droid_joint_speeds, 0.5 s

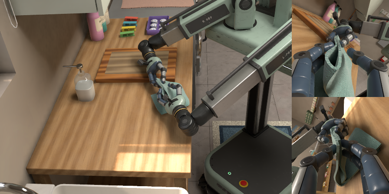R joints 39 63 74 73 -99 26, 491 -235 70, 40 90 -18, 45 -36 -82, 4, tips 0 -13 147, 12 7 147, -12 9 148. L joints -11 65 198 86 -100 8, 515 -172 81, -37 -93 0, -78 31 55, 25, tips 0 22 146, 12 -20 147, -12 -20 147. Torso joints 710. Camera 1302 800 1051, -45 -64 -62, -77 63 -9

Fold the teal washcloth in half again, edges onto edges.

[0.00, 0.00, 0.000, 0.00, 0.00, 0.00, 1.00, 0.000, 0.000, 0.000, 0.000, 0.000, 0.000, 0.000, 0.000, 0.000, 0.03, 0.00, -0.014, -0.02, 0.03, 0.14, 0.79, 0.000, 0.000, 0.000, 0.000, 0.000, 0.000, 0.000, 0.000, 0.000, 0.000]
